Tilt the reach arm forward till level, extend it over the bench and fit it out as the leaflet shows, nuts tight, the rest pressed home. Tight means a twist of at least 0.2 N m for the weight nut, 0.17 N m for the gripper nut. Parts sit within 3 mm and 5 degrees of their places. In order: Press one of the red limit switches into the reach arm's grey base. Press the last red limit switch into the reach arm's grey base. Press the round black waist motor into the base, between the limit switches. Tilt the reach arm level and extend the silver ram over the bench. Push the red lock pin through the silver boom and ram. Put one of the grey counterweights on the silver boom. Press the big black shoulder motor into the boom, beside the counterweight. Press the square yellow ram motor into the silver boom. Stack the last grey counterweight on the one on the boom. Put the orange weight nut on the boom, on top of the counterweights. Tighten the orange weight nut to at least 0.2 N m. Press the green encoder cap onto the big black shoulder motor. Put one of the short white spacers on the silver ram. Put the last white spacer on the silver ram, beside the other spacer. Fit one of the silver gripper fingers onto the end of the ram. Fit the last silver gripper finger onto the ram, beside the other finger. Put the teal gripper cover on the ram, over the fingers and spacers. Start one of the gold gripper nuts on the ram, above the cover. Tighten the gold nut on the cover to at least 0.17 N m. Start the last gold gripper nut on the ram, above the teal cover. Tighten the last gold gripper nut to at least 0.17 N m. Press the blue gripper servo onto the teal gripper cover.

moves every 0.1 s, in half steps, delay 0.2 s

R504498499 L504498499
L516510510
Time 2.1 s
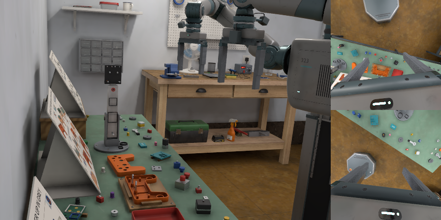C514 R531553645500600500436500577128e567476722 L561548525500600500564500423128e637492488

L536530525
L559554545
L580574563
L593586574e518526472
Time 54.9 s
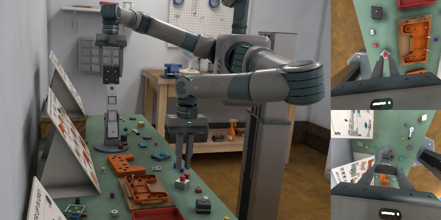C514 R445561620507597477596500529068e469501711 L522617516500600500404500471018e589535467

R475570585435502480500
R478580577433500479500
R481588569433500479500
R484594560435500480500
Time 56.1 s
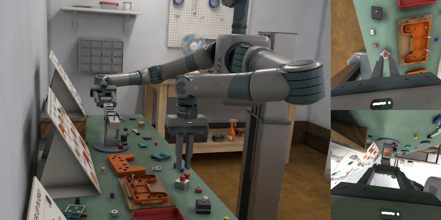C514 R438598646528521406596500529068e491572753 L522618516500600500404500471018e589535467

R501520498e508536477
R501510498498500499500
hold
hold
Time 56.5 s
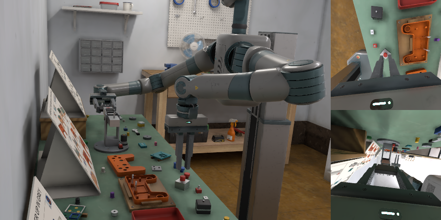C514 R437602646529511405596500529068e494584748 L522617516500600500404500471018e589535467

hold
R498502512
R493502527504500501500
R486502548
R482502566
R479502575
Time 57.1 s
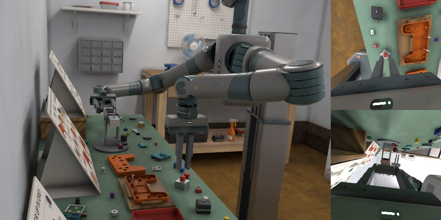C514 R437603647529511405596500529068e494585747 L522618516500600500404500471018e589535467

R478502577
R481502569
R483504557
R487504544
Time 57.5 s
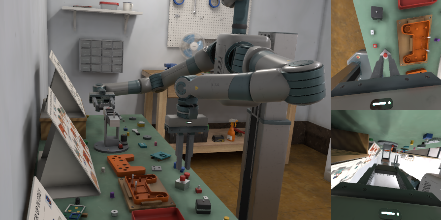C514 R434603657529511405596500529068e494583749 L522618516500600500404500471018e589535467

R491504533
R494504523
hold
hold
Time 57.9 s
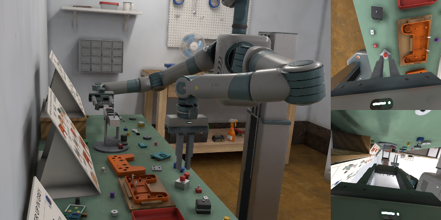C514 R432603665529512405596500529068e494581750 L522618516500600500404500471018e589535467

hold
hold
R496504511502500501516
hold
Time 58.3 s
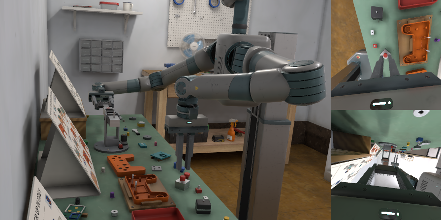C514 R432603665529512405596500529068e494581750 L522618516500600500404500471018e589535467

hold
R504496499
hold
hold
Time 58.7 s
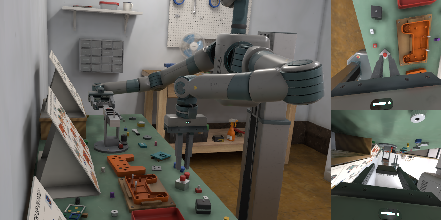C514 R431604667528512405596500529084e494581750 L521618516500600500404500471018e589535467

hold
hold
hold
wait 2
R503498499
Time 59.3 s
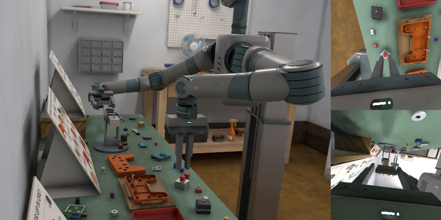C514 R431603667529513405596500529084e494581750 L522618516500600500404500471018e589535467

hold
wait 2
Re494492498
Re490482503
Re487470508
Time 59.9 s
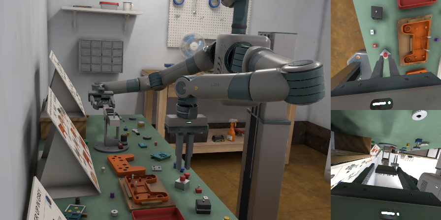C514 R431603666529513405596500529084e494581750 L522618516500600500404500471018e589535467

Re484464509
Re484462509
Re485462507
Re484462505 L502498501
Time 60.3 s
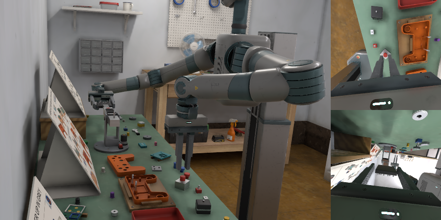C514 R431603666529512405596500529084e493577752 L522618516500600500404500471018e589535467

Re482462502
Re483464501
hold
hold
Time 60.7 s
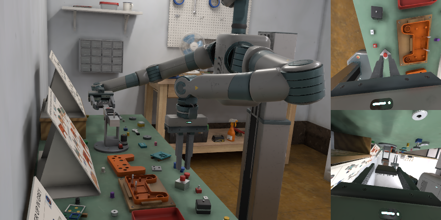C514 R431603666529512405596500529084e490570753 L522618516500600500404500471018e589535467

hold
hold
R502468501500500500504
R501438503502500501500e506492515
R496422518515500505500e510476527
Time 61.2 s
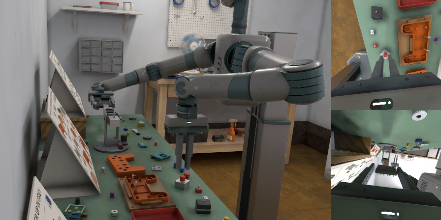C514 R431603666529513405596500529084e489567754 L522618516500600500404500471018e589535467

R495434534529500508500e507470528
R488468549539500511500e505464523
R487506551540500512500e500474513
R488530540533500509500
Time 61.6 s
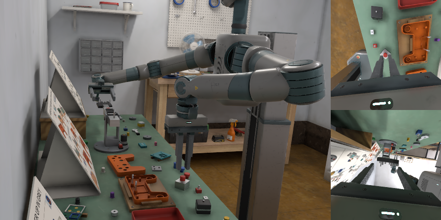C514 R430593669528520406596500529088e491564758 L522618516500600500404500471018e589535467

R494534523523500508500
R499524510513500505500
hold
hold
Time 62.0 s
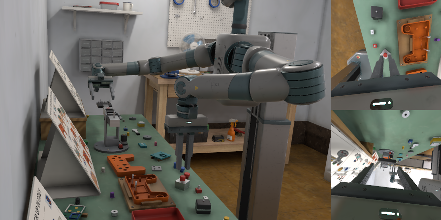C514 R428596675527540412596500529088e491560760 L522618516500600500404500471018e589535467

hold
hold
R506506487
R512512472
R517520455
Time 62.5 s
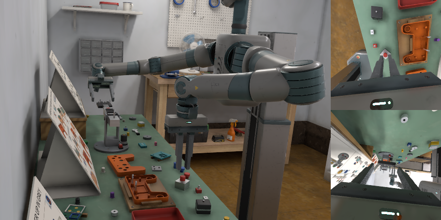C514 R428597676526542413596500529088e491560760 L522618516500600500404500471018e589535467

R517522449
R515522455
R512516466
R508508482
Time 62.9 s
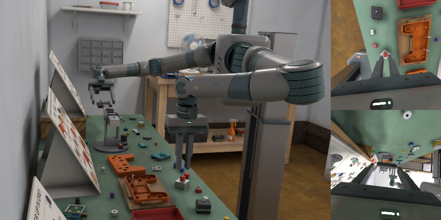C514 R430600670526542413596500529088e491562759 L522618516500600500404500471018e589535467

hold
R505500498
hold
hold
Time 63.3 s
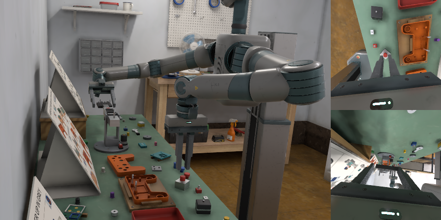C514 R432603665526542413596500529088e491564758 L522618516500600500404500471018e589535467

hold
R502498501498500499460
R502498501498500499460
R502498501500500500460
R499498502500500500490
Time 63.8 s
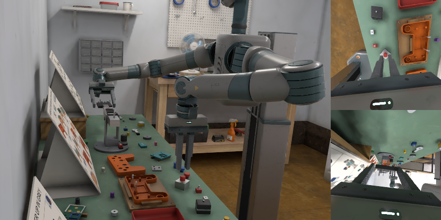C514 R432603665526542413596500529070e491564758 L522618516500600500404500471018e589535467

R499498502500500500490
R499498502500500500490
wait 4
R499504502498500499500
R499510504496500499500
R499512504494500498500
R499514504
hold
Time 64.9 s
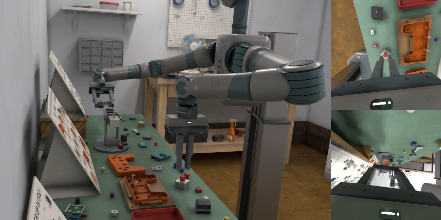C514 R432603665526542413596500529068e491564758 L522617516500600500404500471018e589535467

hold
R498514506
R497514508
hold
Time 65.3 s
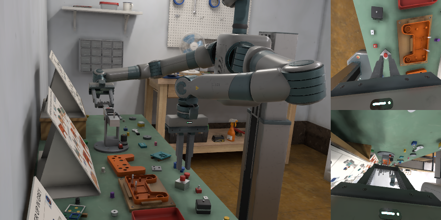C514 R432603665527540412596500529068e491565757 L522618516500600500404500471018e589535467

R497512509
hold
hold
R497512509500500500516
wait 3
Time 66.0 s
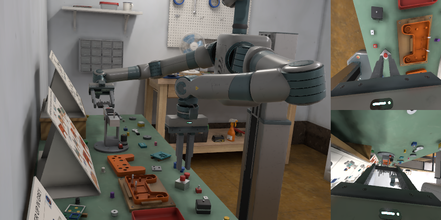C514 R431604666526540412596499528084e491565757 L522618516500600500404500471018e589535467

hold
hold
hold
hold
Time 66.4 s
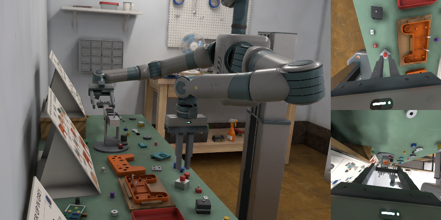C514 R431604666527539412596500529084e491566757 L522617516500600500404500471018e589535467

R502500501
hold
R502482501500500500504
R502454501
R499428508508500503500e493452514
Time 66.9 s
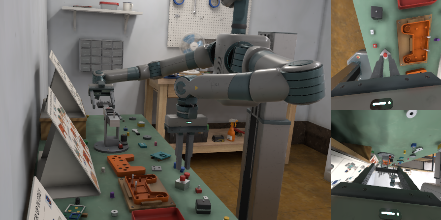C514 R431604666527539412596500529084e491566757 L521618516500600500404500471018e589535467

R495416520521500507500
R492434535532500511500
R488472547540500514500
R489508545539500511500
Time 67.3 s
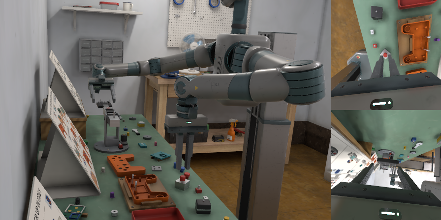C514 R431595667526543414596500529088e491559760 L521618516500600500404500471018e589535467

R493526533529500508500
R496526518517498506500
R499516508509498503500
hold
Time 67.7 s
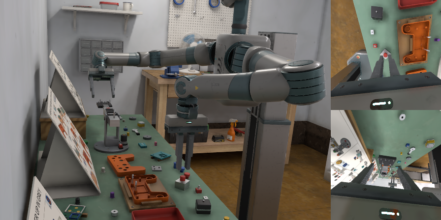C514 R429593674523562425596500529088e490550762 L522618516500600500404500471018e589535467

hold
hold
R506510489
R510520476
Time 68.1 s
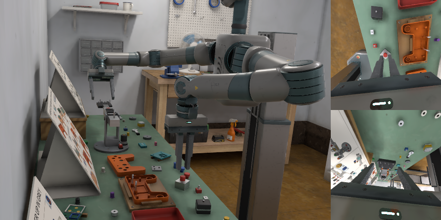C514 R428595675522565428596500529088e490550762 L522618516500600500404500471018e589535467

R515532463
R517536457
R515534463
R512526472
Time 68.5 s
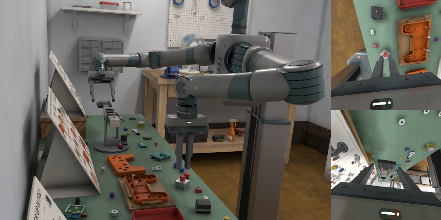C514 R429598671522565428596500529088e489551761 L522618516500600500404500471018e589535467

R508514484
hold
hold
hold
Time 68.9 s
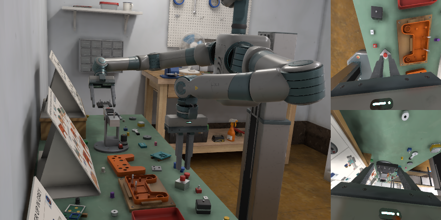C514 R431603666522565428596500530088e489554759 L522618516500600500404500471018e589535467

R502498501500502500460
R502498501500502500460
R501498503500500500460
R499498502500500500490
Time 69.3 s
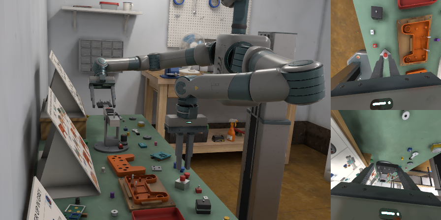C514 R431604665522565428596500529073e489554759 L522618516500600500404500471018e589535467

R499498502500500500490
R499498502500500500490
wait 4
R499504502498500499500
R499510504496500499500
R499512504494500498500
R499514504
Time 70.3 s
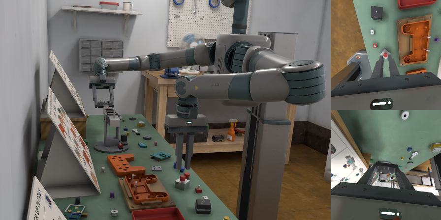C514 R432604666522565427596500529067e489554759 L522617516500600500404500471018e589535467

R499514504496500499500
hold
hold
hold
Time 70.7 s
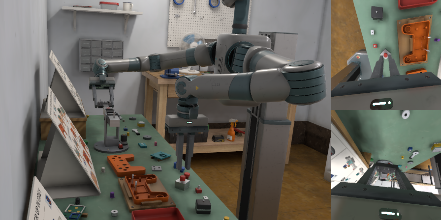C514 R432604665523563425596500529068e489556759 L522618516500600500404500471018e589535467

R498514506
R497512508504500501500
R497512509
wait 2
R497512509504500501516
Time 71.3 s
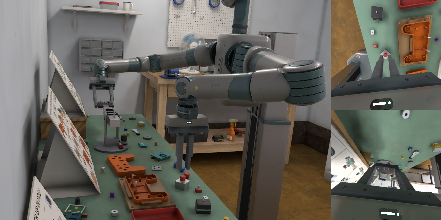C514 R432604665523562425596500529067e489556759 L522618516500600500404500471018e589535467

hold
hold
hold
hold
hold
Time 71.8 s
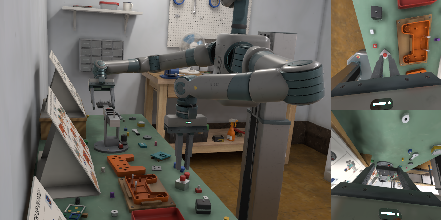C514 R431606667523563426596499529083e489556759 L521618516500600500404500471018e589535467

hold
hold
L504520501500500500511
L508540503
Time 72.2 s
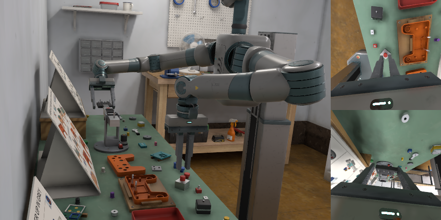C514 R431605667522563426596500529083e490556759 L522617516500600500404500471018e589535467

L508550503
L504544501
L502528501
L501514503
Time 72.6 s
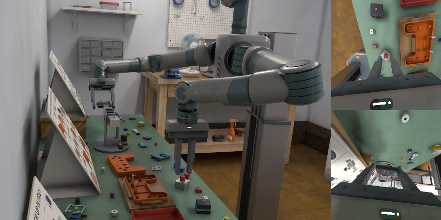C514 R431605667523563426596500529083e490556759 L522623516500600500404500471029e588535467

hold
hold
hold
hold
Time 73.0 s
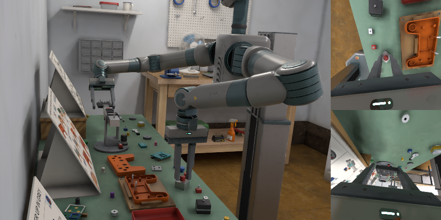C514 R431605667522563426596500529083e490556759 L522627516500600500404500471029e587535467

hold
L503498499
hold
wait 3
L502498501500500500471
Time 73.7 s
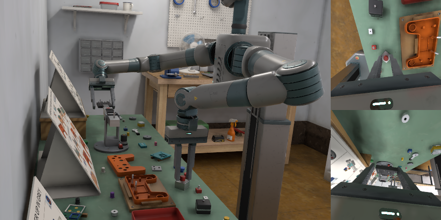C514 R431605667522563426596500529083e490556759 L522627516500600500404500471029e587535467

hold
hold
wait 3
R502468501e496482501 L502466501
R502440505502500501500e497464508 L501430503
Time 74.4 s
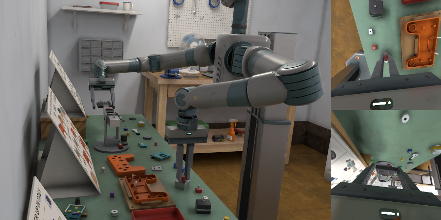C514 R431605667523563426596500529083e490556759 L522627516500600500404500471017e587535467

R514424526509500503500 L501386503
R529432550521500507500 L503360503
R547470586534500512500 L499344508
R561510612544500513500 L490344522
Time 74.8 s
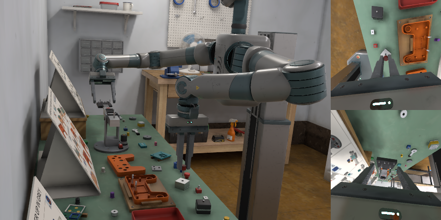C514 R432597668522566428596500529083e490551761 L522614516500600500404500471017e590535467

R568540629550500515500 L468366550
R570552636552500514500 L446394583
R569556638554500514500 L427434610e319436510
R569556638554498514500 L414466627e301430525
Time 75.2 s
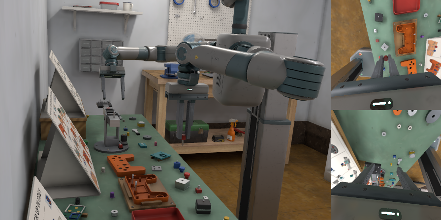C514 R442598687515583446596501528083e498543772 L519590521499600500404499471017e587532467

R568554635554498516500 L412486633e299430545
R569554631552498516500 L412494635e303440564
R562552616548500514500 L411496637e310450579
R550548595540500512500 L411498639e322458589
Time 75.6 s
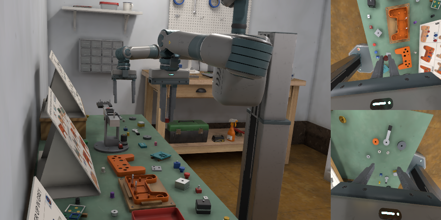C514 R453608710507596475596500529083e511539782 L505584541501600499404501471017e555522470

R533542564531500508500 L409500638e332466601
R519538538520500505500 L409502638e344476610
R511524518 L407500637e356482618
R506512506504500499500 L409500638e369486624
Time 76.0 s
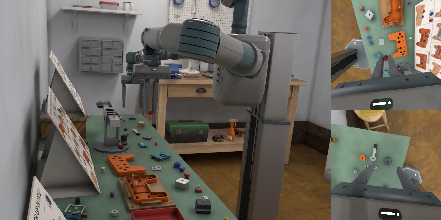C514 R460616725500600497596501529083e519538787 L489584564501600499404501471017e524513484

L409500636e383490627
L409500636e395492629
L409500636e407494631
L407500635
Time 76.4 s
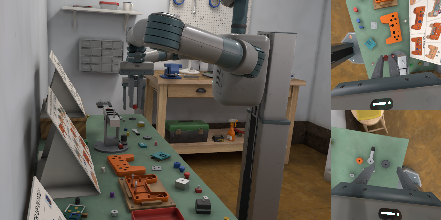C514 R461619726500600500596500529083e520539787 L473584587501600499404501471017e501510504

L407500635
L408498633
L412500628
L419504620
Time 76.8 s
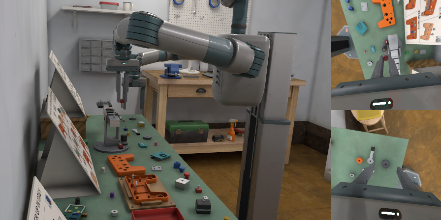C514 R461619726500600500596500529083e520539787 L458584610501600499404501471017e486509527

L432512601e465516615
L445520581
L464526549
L482530523
